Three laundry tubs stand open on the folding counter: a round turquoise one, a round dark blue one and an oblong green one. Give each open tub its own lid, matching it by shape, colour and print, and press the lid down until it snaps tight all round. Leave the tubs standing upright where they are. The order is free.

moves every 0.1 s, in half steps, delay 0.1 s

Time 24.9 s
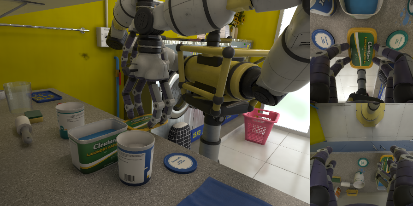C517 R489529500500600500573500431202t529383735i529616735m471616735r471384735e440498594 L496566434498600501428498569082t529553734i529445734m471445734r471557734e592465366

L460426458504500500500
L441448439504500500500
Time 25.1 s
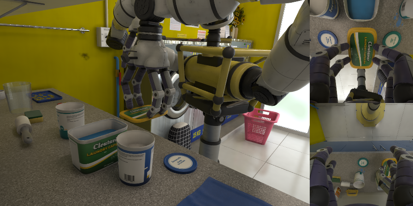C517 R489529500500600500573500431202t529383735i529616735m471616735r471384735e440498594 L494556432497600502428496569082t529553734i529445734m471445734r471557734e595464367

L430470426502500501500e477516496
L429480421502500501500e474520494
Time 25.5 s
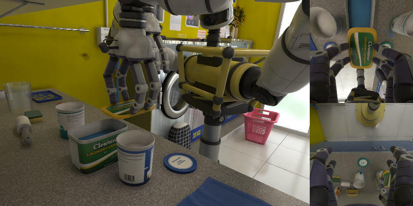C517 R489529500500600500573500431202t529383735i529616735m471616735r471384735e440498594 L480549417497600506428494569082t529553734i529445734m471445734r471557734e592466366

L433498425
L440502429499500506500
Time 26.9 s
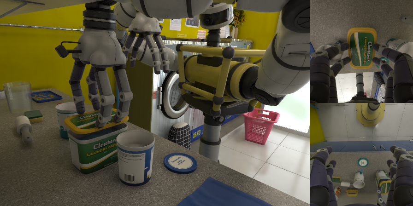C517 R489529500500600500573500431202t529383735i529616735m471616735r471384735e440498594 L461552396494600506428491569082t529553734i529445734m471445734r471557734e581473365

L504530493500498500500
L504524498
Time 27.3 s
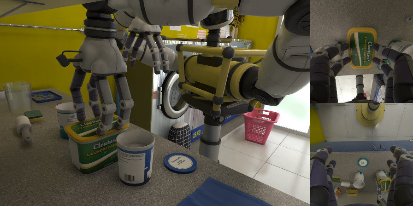C517 R489529500500600500573500431202t529383735i529616735m471616735r471384735e440498594 L462558395494600506427491568082t529553734i529445734m471445734r471557734e582475364

L497504501
L496504502499500497500
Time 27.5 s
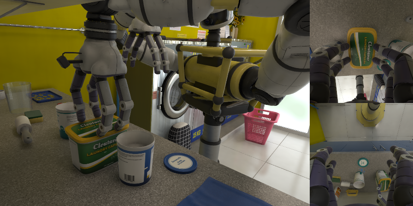C517 R489529500500600500573500431202t529383735i529616735m471616735r471384735e440498594 L461558395494600506427491568082t529553734i529446734m471445734r471557734e582475364

L495506504498500496500
L495510504494500494500
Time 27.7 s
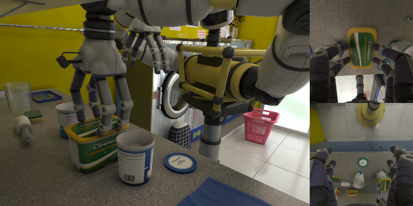C517 R489529500500600500573500431202t529383735i529616735m471616735r471384735e440498594 L461558396495600505427493568082t529553734i529446734m471445734r471557734e581474364

L498512503492500493500
L499516502492500493500
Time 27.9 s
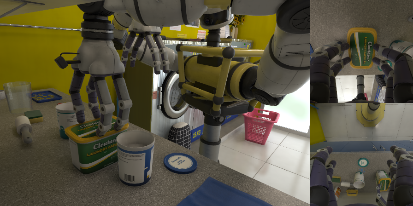C517 R489529500500600500573500431202t529383735i529616735m471616735r471384735e440498594 L461559396497600503427496568082t529553734i529446734m471445734r471557734e579474366

L500522500
L501530498
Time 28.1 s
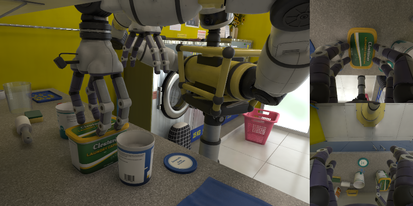C517 R489529501500600500573500431202t529383735i529616735m471616735r471384735e440498594 L461559396500600500427500568082t529553734i529446734m471445734r471557734e576472368

L501534498
L500536500
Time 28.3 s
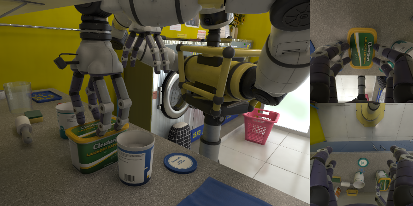C517 R489529500500600500573500431202t529383735i529616735m471616735r471384735e440498594 L461560396500600500427500568082t529553734i529446734m471445734r471558734e576472368

hold
hold
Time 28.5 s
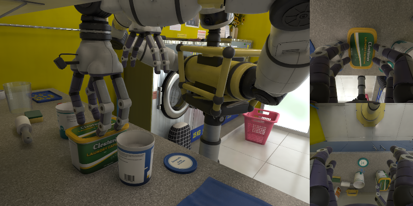C517 R489529501500600500573500431202t529383735i529616735m471616735r471384735e440498594 L461560396500600500427500568082t529553734i529445734m471445733r471557734e575472368

hold
L501522498500500500500t500498500i500507500m500508500r500490500e501512491
L501508498t500503500i500501500m500501500r500497500
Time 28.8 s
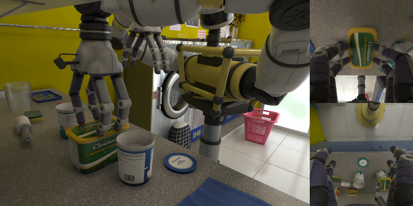C517 R489529501500600500573500431202t529383735i529616735m471616735r471384735e440498594 L461560396500600500427500568082t529553734i529445734m471445734r471557734e575472368

L501502498t500509501i500493501m500494501r500505501
L501494498t500511501i500490501m500491501r500507501
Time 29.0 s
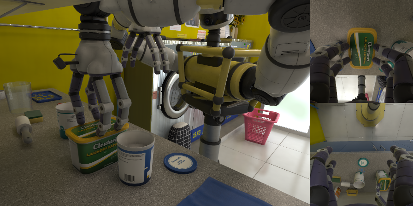C517 R489529500500600500573500431202t529383735i529616735m471616735r471384735e440498594 L461560396500600500427500568083t529554734i529445734m471445734r471557734e575473368

L501486498i500489501m500489501r500509501
L504476498t500504500m500494500r500506500
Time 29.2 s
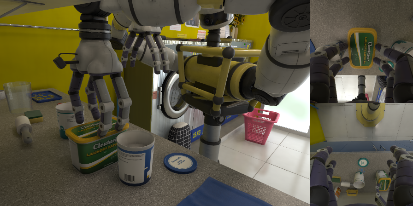C517 R489529500500600500573500431202t529383735i529616735m471616735r471384735e440498594 L461559396500600500427500568099t529562735i529438735m471438735r471562735e575473368

L514466499t500504500i500496500m500496500r500504500
L532460500t500503500i500498500
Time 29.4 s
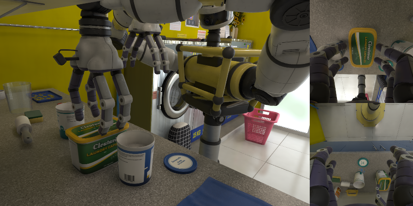C517 R489529500500600500573500431202t529383735i529616735m471616735r471384735e440498594 L461556396500600500427500568104t529564735i529435735m471435735r471566735e576472369

L561466503r500501500e553490480
L587476503e576496470
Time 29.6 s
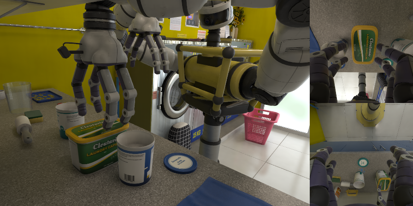C517 R489529500500600500573500431202t529383735i529616735m471616735r471384735e440498594 L465552396500600500427500568107t529567735i529434735m471434735r471567735e579470368

L603490498e589504464
L609500497e592510462
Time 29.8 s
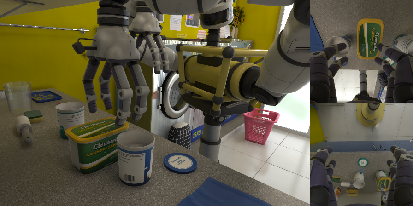C517 R489529500500600500573500431202t529383735i529616735m471616735r471384735e440498594 L475550396499600499427499568108t529567735i529434735m471433735r471567735e587469365

L609510500502502497500e590516462
L608516501e586522465
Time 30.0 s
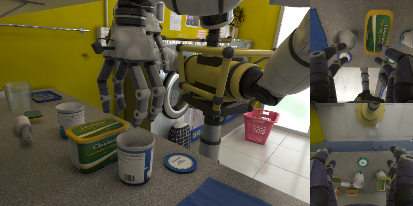C517 R489529500500600500573500431202t529383735i529616735m471616735r471384735e440498594 L486550396498600499427499568108t529567735i529434735m471433735r471567735e597470361

L607526500e582530467
L605534499e581536469
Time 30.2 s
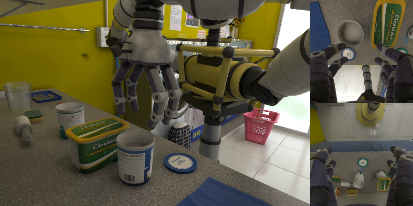C517 R489529500500600500573500431202t529383735i529616735m471616735r471384735e440498594 L497552396498600499428499569108t529567735i529434735m471433735r471567735e607472357

L597542497e574542469
L590548497e568546471
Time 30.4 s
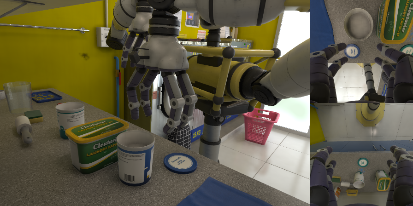C517 R489529500500600500573500431202t529383735i529616735m471616735r471384735e440498595 L507556396497600499428499569108t529567735i529434735m471433735r471567735e617476354

L580560498e557548474
L567566500e547548476
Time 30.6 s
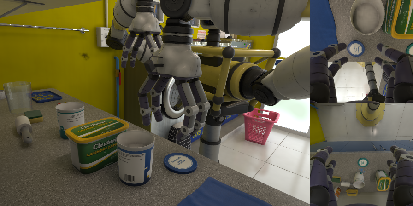C517 R489529500500600500573500431202t529383735i529616735m471616735r471384735e440498594 L517561396498600499428499569108t529567735i529434735m471433735r471567735e625481350

L547562500
L528556500
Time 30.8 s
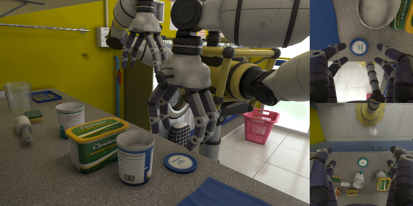C517 R489529500500600500573500431202t529383735i529616735m471616735r471384735e440498594 L523568396498600500428499569108t529567735i529434735m471433735r471567735e631487348

L513546501
L506538501
